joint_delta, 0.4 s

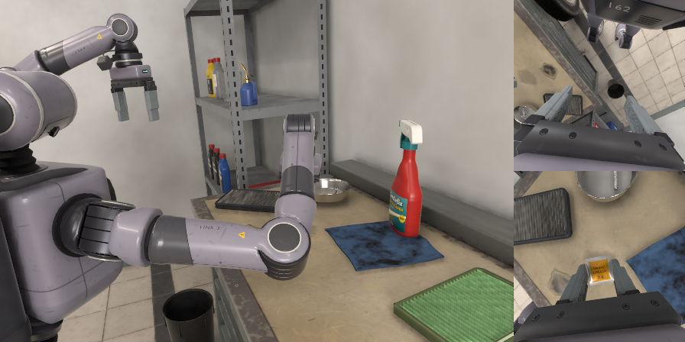R joints 59 70 -27 95 -97 101 7, 467 -447 98, 38 15 -91, 20 -98 -8, 44. L joints 155 -17 -122 43 -14 110 -126, 335 -63 326, 0 0 -100, 0 100 0, 94. Torso joints 288. Camera -317 -740 421, 85 45 -29, 45 -89 -8

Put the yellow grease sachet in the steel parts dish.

R645291397291261466715495 L499500500499500501500500
